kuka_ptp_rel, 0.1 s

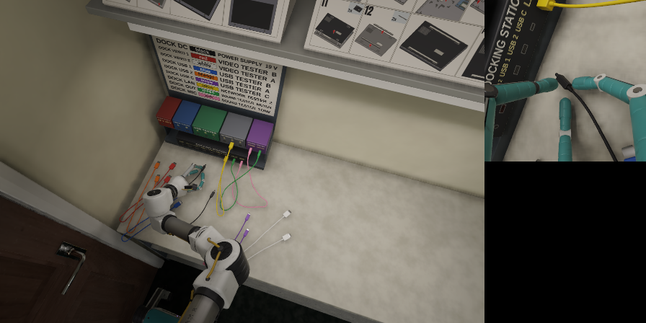R joints 70 11 -117 82 15 -71 -65, 726 27 24, 78 -12 -61, -61 9 -79, 20, tips 0 -17 199, 15 8 200, -14 8 200. Torso joints 465. Base. Camera 300 -313 1097, 44 15 -88, 34 -94 1

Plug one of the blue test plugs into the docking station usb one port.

PTP_REL {A1 -0.19, A2 -0.19, A3 -0.05, A4 -0.70, A5 -0.06, A6 0.46, A7 -0.02}
